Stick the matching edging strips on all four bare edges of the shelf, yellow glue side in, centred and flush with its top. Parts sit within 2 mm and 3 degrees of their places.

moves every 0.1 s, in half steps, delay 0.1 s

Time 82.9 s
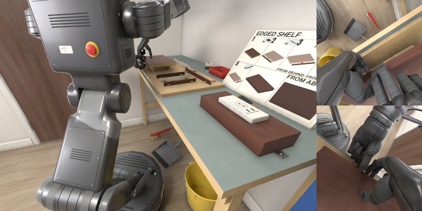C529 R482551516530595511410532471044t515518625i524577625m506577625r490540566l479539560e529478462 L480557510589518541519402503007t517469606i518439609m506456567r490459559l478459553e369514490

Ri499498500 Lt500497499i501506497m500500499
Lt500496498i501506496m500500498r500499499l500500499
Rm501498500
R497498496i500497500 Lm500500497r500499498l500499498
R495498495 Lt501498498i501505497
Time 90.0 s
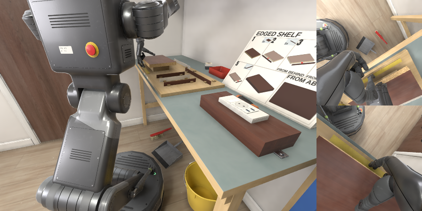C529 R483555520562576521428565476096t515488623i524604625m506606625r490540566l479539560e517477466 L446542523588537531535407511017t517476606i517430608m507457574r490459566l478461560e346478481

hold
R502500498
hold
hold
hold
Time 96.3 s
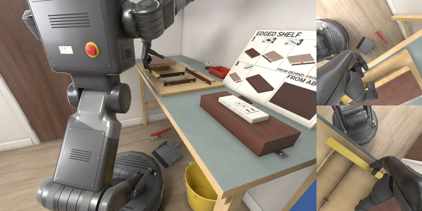C529 R498552471562576521428565476085t515488623i519604625m505570616r490540566l479539560e546462445 L446542523588537531535407511017t517476606i517430608m507457574r490459566l478461560e346478481

Ri498501499m500484468
Rm501497487
Rm500500496
hold
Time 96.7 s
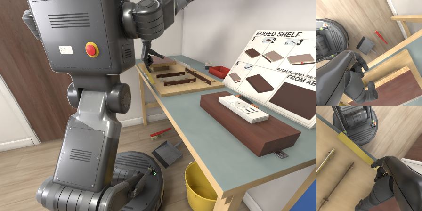C529 R498552471562576521428565476072t515488623i516605623m506544575r490540566l479539560e546462445 L446542523588537531535407511017t517476606i517430608m507457574r490459566l478461560e346478481

R500500498499500504500t500504501i499489502
R495502497495500517500t500510501i499483500
R491504496492500530500t500511501i500483495
R489506494491500537500t500511500i500487488
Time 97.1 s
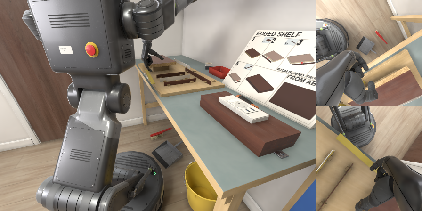C529 R497552470557580519424560475058t515495624i515591624m506544575r490540566l479539560e548464444 L446542523588537531535407511017t517476606i517430608m507457574r490459566l478461560e346478481

R489508494489500537500t500510495i501488485
R489510494489500537500t500512488i501490489
R489510494489500537500t500512483i501490494
R491510494489502537500t500510487i500498499
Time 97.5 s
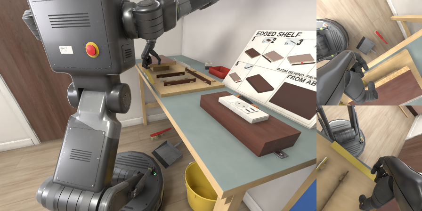C529 R494555469532594512411535471032t516512613i516574608m506544575r490540566l479539560e559474437 L446542523588537531535407511017t517476606i517430608m507457574r490459566l478461560e346478481

R491510494490502539500t501511493i501497500
R491510494490500539500t500501500i501497499m500500499l500500499
R491512494491500535500t500499500i500499500
R493518495492500528500t501503499i500499500
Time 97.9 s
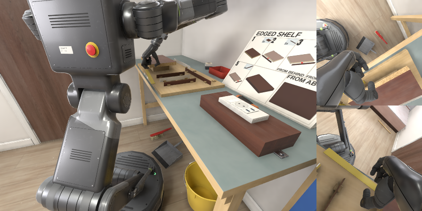C529 R492557468511599506405512470023t516519608i517570607m506544574r490540566l479539559e564482433 L446542523588537531535407511017t517476606i517430608m507457574r490459566l478461560e346478481

R493526495494500522500
R495534497497500513500t500503499i500496499r500500499
R497534496i499500500r499500500l500500501
R498520498t500501500i500501500r500500501
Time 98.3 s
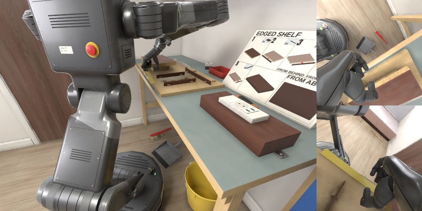C529 R491563468498600502405499470019t517522606i517569607m506544574r490540565l478539559e566489431 L446542523588537531535407511017t517476606i517430608m507457574r490459566l478461560e346478481

Rr500500501
R500498498
hold
R500498498
R494500501500504500500
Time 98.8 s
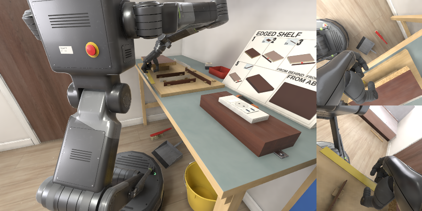C529 R490565468498600502405499470019t517524606i517571607m506544574r490540566l478539560e566491431 L446542523588537531535407511017t517476606i517430608m507457574r490459566l478461560e346478481

R488500502500510500500
R484504503500512500500
R486506501500510500500
R490510500500508500500
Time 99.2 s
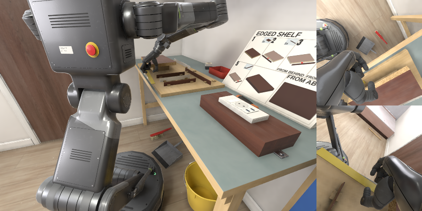C529 R489565468498600502403498475019t517524606i517571607m506544574r490540566l478539560e566491432 L446542523588537531535407511017t517476606i517430608m507457574r490459566l478461560e346478481

R495512497e497498505
R498514498
R500516498
R500512498
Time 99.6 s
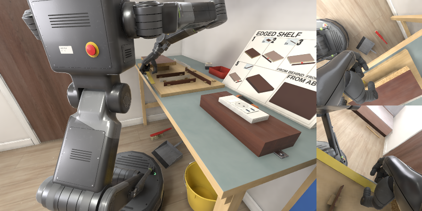C529 R487568468498600501402498478019t517524606i517571607m506544574r490540566l478539560e565491433 L446542523588537531535407511017t517476606i517430608m507457574r490459566l478461560e346478481

hold
hold
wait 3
R498498500
hold
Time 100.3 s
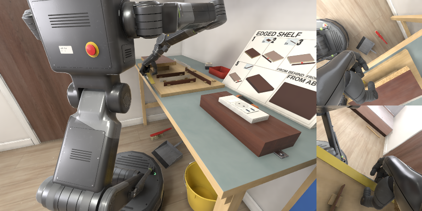C529 R487569468498600501402498478019t517524606i517571607m506544574r490540566l478539560e565492433 L446542523588537531535407511017t517476606i517430608m507457574r490459566l478461560e346478481

hold
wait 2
R500502498
R500504498
hold
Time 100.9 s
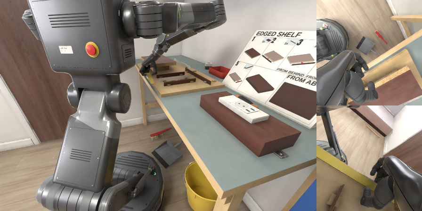C529 R487570469498600501402498478019t517524606i517571607m506544574r490540566l478539560e565492433 L446542523588537531535407511017t517476606i517430608m507457574r490459566l478461560e346478481

R500500498
R500500498
hold
R500500498
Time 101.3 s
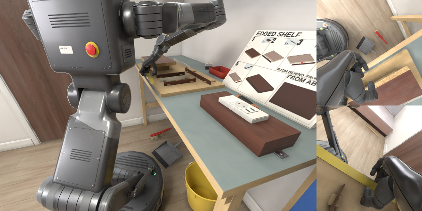C529 R487570468498600501402498478019t517524606i517571607m506544574r490540566l478539560e565492434 L446542523588537531535407511017t517476606i517430608m507457574r490459566l478461560e346478481

R500500498
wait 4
R500500498
hold
R500502500
hold
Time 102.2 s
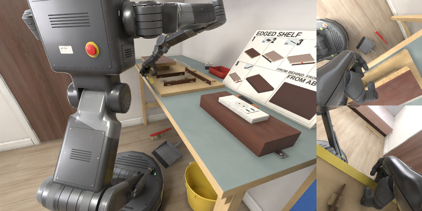C529 R487571469498600502402499478019t517524606i517571607m506544574r490540566l478539560e565492434 L446542523588537531535407511017t517476606i517430608m507457574r490459566l478461560e346478481

hold
R500500498
hold
Rt499499501
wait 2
Rt500504501i500496500
Rt501510500i501490500
Rt500503500i500499500r500500499l501501499
Rt500503499i500498499m500500498r500500497l501501498
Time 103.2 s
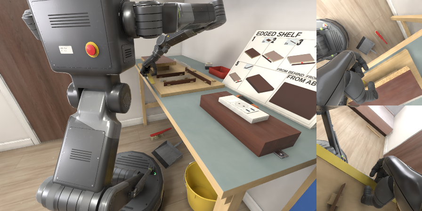C529 R487571469498600502402499478011t517529606i518565608m506544574r490540566l478539560e565492434 L446542523588537531535407511017t517476606i517430608m507457574r490459566l478461560e346478481

R497498496t500502499i500498498m500500497l501500497
Rr500500497l501500497
Rt500503499i500497499m500500497r500500497
R500498498i500497499m501500497r500500497l501500498
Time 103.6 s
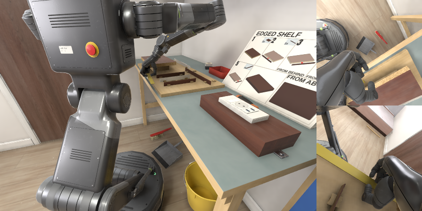C529 R487571468498600501402499478009t517530605i518564606m506544571r490540563l479539557e565492434 L446542523588537531535407511017t517476606i517430608m507457574r490459566l478461560e346478481

Rt501503499m501500497r500500497l500500498
R500500500i501496499m500500497r500500497l500500498
Rt501504499m500500497l500500498
R500502498m500500497r500501497l500501498
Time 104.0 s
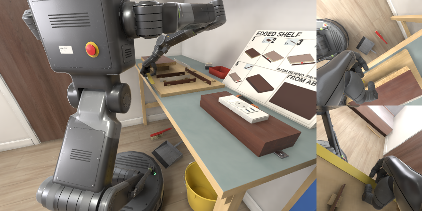C529 R487571469498600502402498478008t518531605i518564607m506544567r490540559l479539554e565492434 L446542523588537531535407511017t517476606i517430608m507457574r490459566l478461560e346478481

Rt500504499m500500497l500501498
Ri500496499m500501498
R500500498
Rm500501499r499501499l500501499
hold
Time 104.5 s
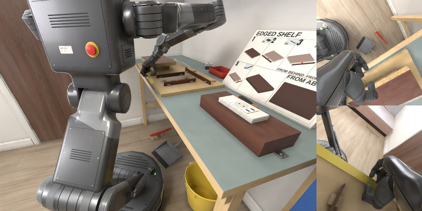C529 R487571469498600501402498478009t518531606i518564607m506545563r490541556l478541551e565492434 L446542523588537531535407511017t517476606i517430608m507457574r490459566l478461560e346478481

hold
R500494498r500502499
R500488498
R500484498
R500482498
hold
